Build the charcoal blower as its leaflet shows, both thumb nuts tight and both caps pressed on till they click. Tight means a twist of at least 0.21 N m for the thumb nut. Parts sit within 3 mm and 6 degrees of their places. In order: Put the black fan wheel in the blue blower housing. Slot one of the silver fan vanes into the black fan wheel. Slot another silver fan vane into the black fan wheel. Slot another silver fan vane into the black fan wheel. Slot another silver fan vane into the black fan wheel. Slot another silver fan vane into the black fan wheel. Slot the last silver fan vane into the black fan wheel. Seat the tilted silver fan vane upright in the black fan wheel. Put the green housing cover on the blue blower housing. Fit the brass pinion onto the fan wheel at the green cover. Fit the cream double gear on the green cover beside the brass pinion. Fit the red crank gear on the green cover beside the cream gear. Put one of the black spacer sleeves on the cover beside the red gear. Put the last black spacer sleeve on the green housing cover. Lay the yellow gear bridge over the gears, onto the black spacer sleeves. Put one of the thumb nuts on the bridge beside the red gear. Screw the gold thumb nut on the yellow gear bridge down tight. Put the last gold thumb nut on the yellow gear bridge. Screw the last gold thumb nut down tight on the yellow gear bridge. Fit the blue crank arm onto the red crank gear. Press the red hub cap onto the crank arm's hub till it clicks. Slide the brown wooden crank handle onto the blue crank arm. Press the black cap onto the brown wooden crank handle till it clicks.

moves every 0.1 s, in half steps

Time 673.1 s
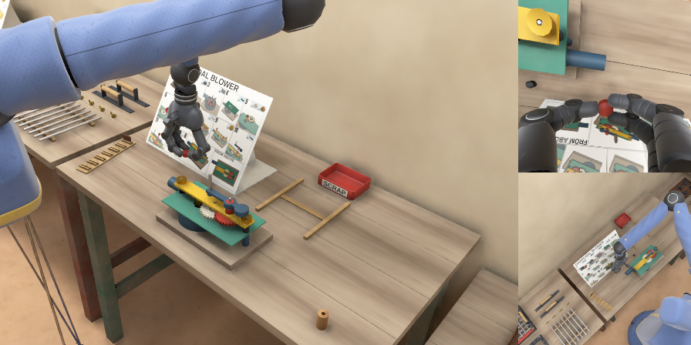C535 R455698555497600503418496557012t500480658i515514660m485516660e516563477

R530440462497468500500
R536452454497466500500
R539450451500464500500
R541454449500464500500e510464425
R541454449499464499500e508462428
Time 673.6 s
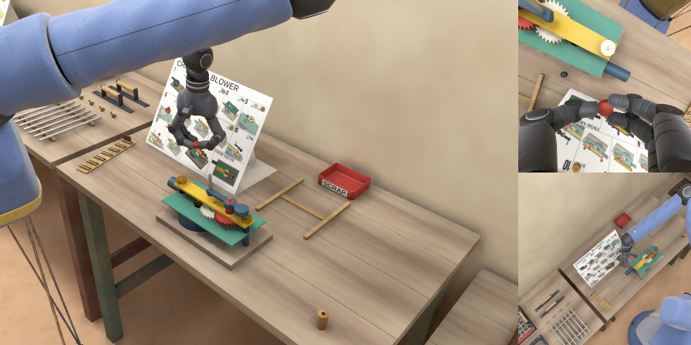C535 R464686545496600502405496532012t500480658i515514660m485516660e519551459

R539456448497464500500e506468427
R539464448497466500500e505476425
R538474447497466500500e505484431
R532482449499466499500e504490436
R526490449500464500500e506494441
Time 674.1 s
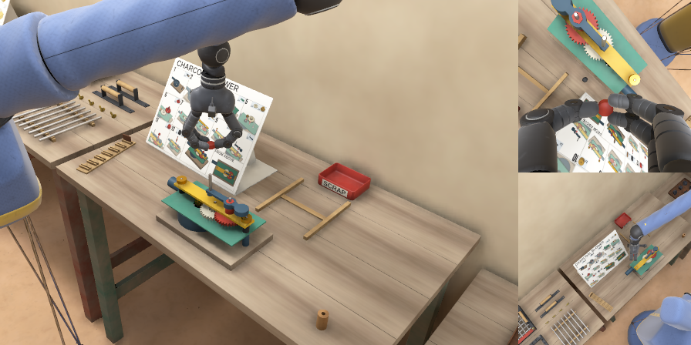C535 R476677529496600500400496497012t500481658i515514660m485516660e520545440

R525496447500464500500e506498441
R527498446499466499500e503500441
R527500446499466499500e501504442
R528496447499464499500
R528494447500464500500
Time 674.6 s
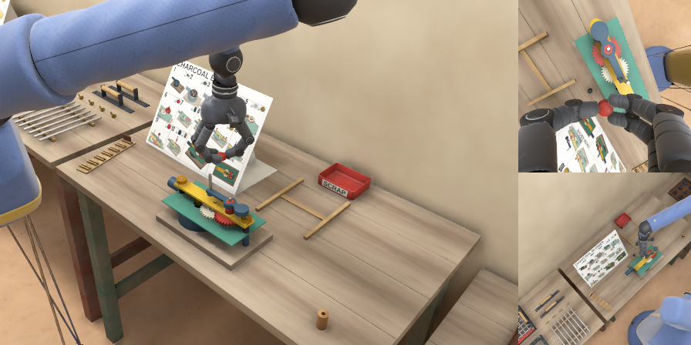C535 R484676515496600499406496465012t500481658i515514660m485516660e521544425

R525498447497466500500
R522500447497466500500
R518504448499464499500t500507497i500494498m500491495e495506445
R512510448500466500500e495508445
R504516451500470500500e499516455
